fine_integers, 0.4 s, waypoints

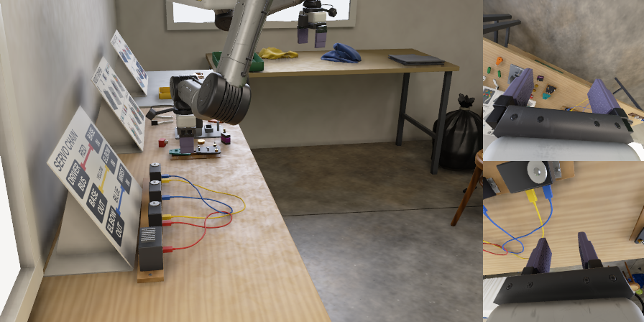R -85 20 943, 0 1 -100, 33 94 0, 48. L 459 189 1182, 0 0 -100, 0 -100 0, 94. Base. Camera -618 -1353 1475, 43 82 -37, 89 -46 0
-8484,1953,94345,-5233,-30929,-68,4760,45856,18865,118212,31415,4,1,9400,0,0,0

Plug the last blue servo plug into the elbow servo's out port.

-5414,2131,96568,-5148,-30977,-6,9275,45845,18867,118217,31417,5,-4,9400,-27,-42,4
